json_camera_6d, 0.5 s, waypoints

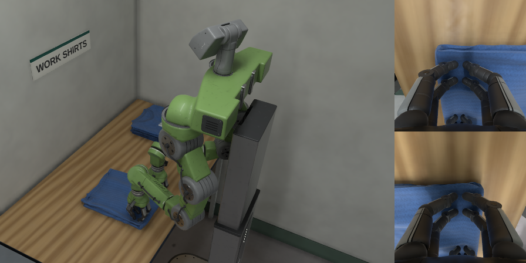R -197 291 1886, -9 80 59, 91 31 -28, 7, tips 18 -11 147, 18 11 147, -18 11 147, -18 -12 147. L -265 381 1756, -9 80 59, -91 -30 27, 7, tips 18 11 147, 18 -12 146, -18 -12 147, -18 11 147. Base. Camera 2195, 9 -80 -59
{"right": {"position": [-0.197, 0.291, 1.886], "rotation": [0.406, -0.514, 0.756, 0.910, 0.306, -0.280], "gripper": 0.007, "thumb": [0.018, -0.011, 0.147], "index": [0.018, 0.011, 0.147], "middle": [-0.018, 0.011, 0.147], "ring": [-0.018, -0.012, 0.147]}, "left": {"position": [-0.265, 0.381, 1.756], "rotation": [-0.398, 0.518, -0.757, -0.913, -0.301, 0.274], "gripper": 0.007, "thumb": [0.018, 0.011, 0.147], "index": [0.018, -0.012, 0.146], "middle": [-0.018, -0.012, 0.147], "ring": [-0.018, 0.011, 0.147]}, "base": [0.000, 0.000, 0.000]}

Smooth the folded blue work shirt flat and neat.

{"right": {"position": [-0.193, 0.293, 1.886], "rotation": [0.405, -0.514, 0.756, 0.910, 0.305, -0.281], "gripper": 0.008, "thumb": [0.018, -0.011, 0.147], "index": [0.018, 0.013, 0.147], "middle": [-0.018, 0.013, 0.147], "ring": [-0.018, -0.012, 0.146]}, "left": {"position": [-0.262, 0.382, 1.755], "rotation": [-0.398, 0.518, -0.757, -0.913, -0.301, 0.274], "gripper": 0.008, "thumb": [0.018, 0.011, 0.147], "index": [0.018, -0.013, 0.147], "middle": [-0.018, -0.013, 0.147], "ring": [-0.018, 0.012, 0.147]}, "base": [0.000, 0.000, 0.000]}
